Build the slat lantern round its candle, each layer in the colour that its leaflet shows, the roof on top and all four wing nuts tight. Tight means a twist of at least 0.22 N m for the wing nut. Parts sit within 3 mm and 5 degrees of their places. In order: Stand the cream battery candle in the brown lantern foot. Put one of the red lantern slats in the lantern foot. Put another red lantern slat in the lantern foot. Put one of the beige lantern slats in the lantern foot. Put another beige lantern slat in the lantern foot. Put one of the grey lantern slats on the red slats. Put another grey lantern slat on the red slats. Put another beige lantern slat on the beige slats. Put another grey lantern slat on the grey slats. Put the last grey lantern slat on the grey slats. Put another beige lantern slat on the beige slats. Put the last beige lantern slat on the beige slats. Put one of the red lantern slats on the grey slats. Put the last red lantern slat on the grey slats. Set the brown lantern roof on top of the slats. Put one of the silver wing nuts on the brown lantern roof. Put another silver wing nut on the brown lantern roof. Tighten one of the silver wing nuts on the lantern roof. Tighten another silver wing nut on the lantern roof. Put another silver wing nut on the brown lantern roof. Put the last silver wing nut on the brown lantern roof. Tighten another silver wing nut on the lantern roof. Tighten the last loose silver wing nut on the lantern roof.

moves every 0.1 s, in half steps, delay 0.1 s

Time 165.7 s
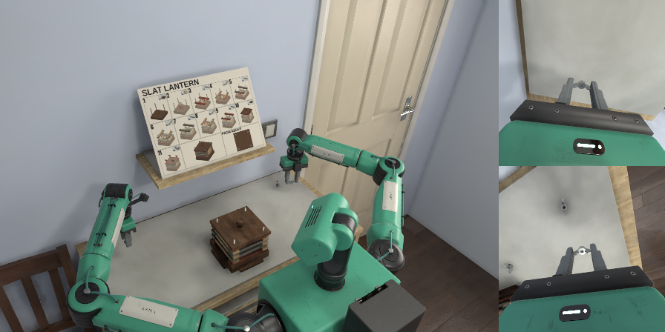C536 R555765590500600501595500531033e640719551 L404766500499600501560501420033e406725406

R465462395499488502500 L599464468500464498500
R461462404499488502500 L595470477500468498500
R455466414500488502500 L593474484498468499500
R448470420500490500500 L594478490498468499500e508476525
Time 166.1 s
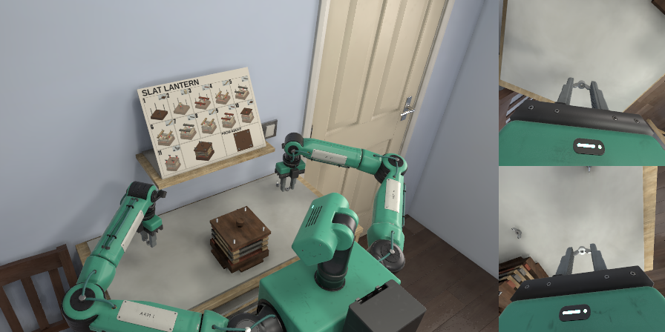C536 R548758570498600502592501539033e639715550 L423759493500600502578501437033e406722403

R436474421498490499500e436468507 L600478495498468499500
R426474421498488499500 L606474497500466498500
R413476426498486499500 L616472497500464498500
R403478431498486499500 L625472497498462499500
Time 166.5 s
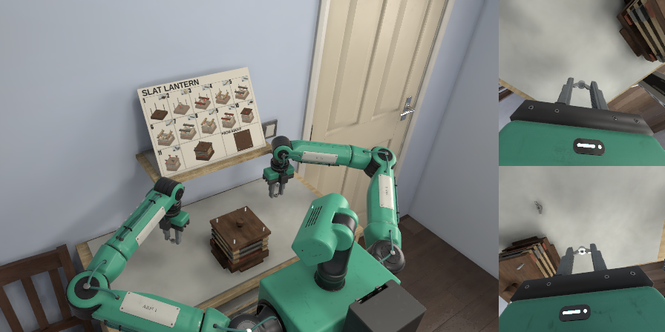C536 R535751552499600501589501546033e626709551 L444754491500600500591501458033e408716409

R402478441500488498500 L625472499498462499500
R406474450500490500500e396474488 L626474501500462498500e535454568
R425478462500490500500 L622478502500462500500e541450568
R446488472500492502500 L616480503500464500500e543456568
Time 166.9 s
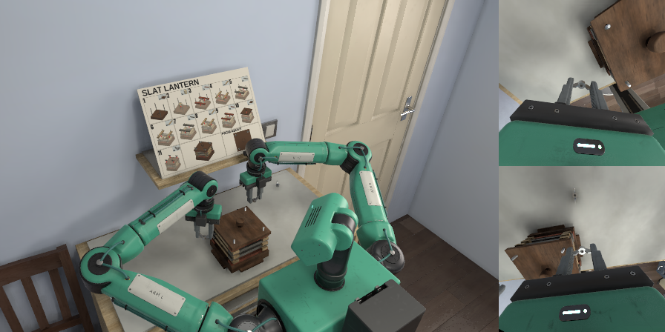C536 R511746537501600500583499555033e602703551 L474748491500600500599500490033e414707422

R472502484 L592486505501470498500e537468553
R490514494 L567492505501478498500
L537504501500488498500
R501502498 L514514499
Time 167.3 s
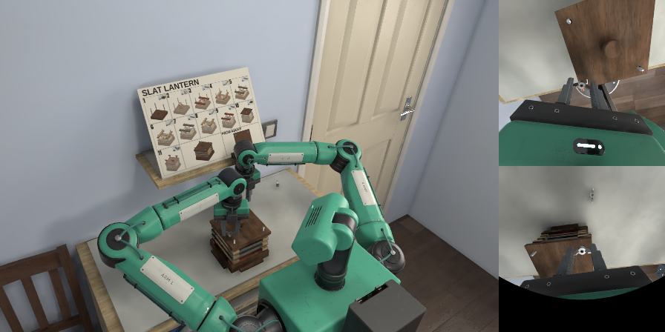C536 R503746533500600500581500558033e594702549 L494745492500600500599500513033e422699434

R501498498
L501502498
hold
hold
